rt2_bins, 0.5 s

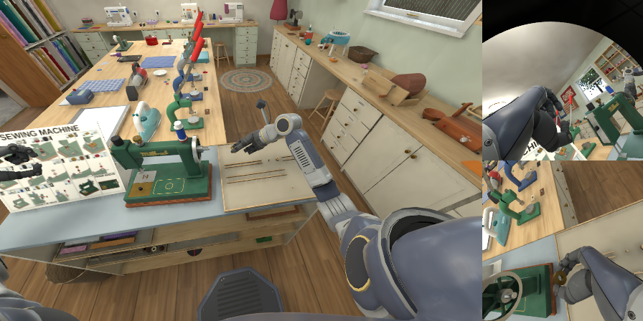R 556 -79 157, -10 88 -47, 76 -23 -60, 23, tips 15 27 124, 24 65 126, 6 64 125, -10 43 55, -22 41 50. L 516 485 273, 46 -79 -41, -23 34 -91, 12, tips 17 -28 106, 17 -66 108, 6 -43 74, -10 -40 66, -21 -39 59. Base. Head -11 50. Camera 110 -14 623, 63 -13 -77, -20 -98 0

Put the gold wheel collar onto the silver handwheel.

0 119 142 143 175 152 103 234 128 128 128 128 128 128 128 128 128 128 128 128 128 128 128 128 128 128 128 128 128 224 128 128 128 128 128 128 128 128 128 128 128 128 128 128 128 128 128 128 128 128
